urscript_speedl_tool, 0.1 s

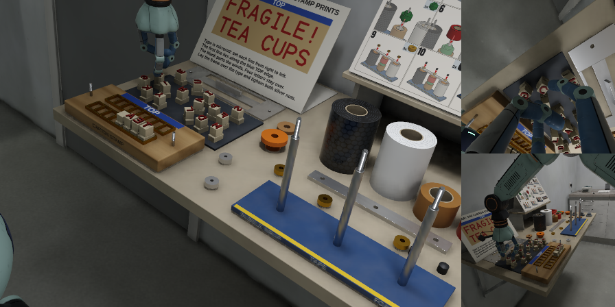R -118 529 1125, -1 100 1, 97 1 -25, 39, tips 0 28 102, 23 13 146, -23 14 147. Base. Camera 589, 6 56 83, 99 -11 0

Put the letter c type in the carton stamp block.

speedl(in_tool([0.003, 0.001, 0.035, 0.00, 0.00, 0.00]), a=5)
rq_move(186)
set_thumb([0.000, 0.000, 0.000])
set_index([0.000, 0.000, 0.000])
set_middle([0.000, 0.000, 0.000])
set_base([0.000, 0.000, 0.00])
